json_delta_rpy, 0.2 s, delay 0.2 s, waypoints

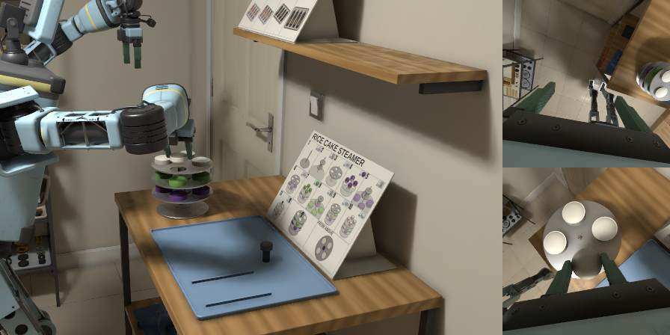R 463 -159 205, 29 39 -87, 80 -60 0, 53. L 481 310 403, 0 0 -100, 0 -100 0, 110. Base. Camera -163 -1718 725, 46 83 -32, 88 -48 2

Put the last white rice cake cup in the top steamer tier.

{"right": {"position": {"x": -1.5, "y": 7.6, "z": -8.0}, "rotation": {"roll": 0.9, "pitch": 0.1, "yaw": -0.1}, "grip": 0.45}, "left": {"position": {"x": -0.1, "y": -0.7, "z": -0.4}, "rotation": {"roll": 0.1, "pitch": 0.0, "yaw": 0.0}}, "base": {"forward": -0.1, "left": 0.0, "turn_left": 0.0}}
